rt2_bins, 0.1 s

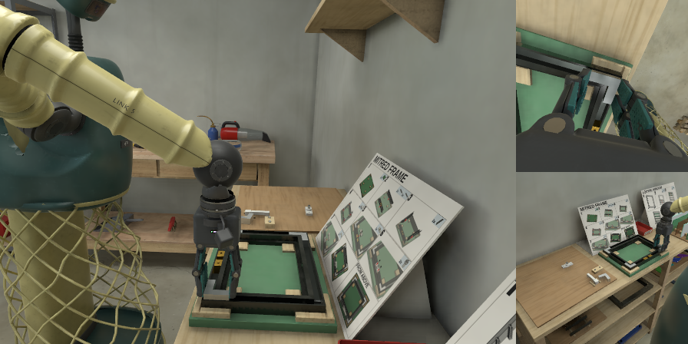R 667 -525 927, 0 0 -100, -99 -11 0, 47. Camera 814 -1078 1294, -13 96 -25, 99 14 3

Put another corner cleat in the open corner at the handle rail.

0 128 128 127 128 128 128 167
